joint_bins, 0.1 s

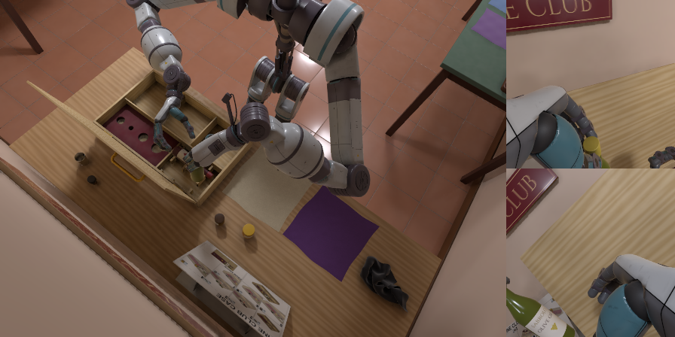R joints 35 61 -54 135 -9 -35 147, 548 -69 1105, 33 90 -28, 94 -34 -1, 77, tips 21 10 154, 30 106 155, 6 107 155. L joints 60 41 -34 127 55 -87 62, 604 73 1247, 3 -43 -90, -99 9 -7, 16, tips 21 -39 153, 29 -78 154, 6 -73 155. Torso joints 560. Base. Camera 906 425 2197, -36 -18 -91, -59 80 8

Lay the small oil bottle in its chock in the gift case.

114 120 141 128 117 130 132 164 128 128 128 128 128 128 128 128 128 130 124 125 133 117 120 142 3 128 128 128 128 128 128 128 128 128 128 128 128 128
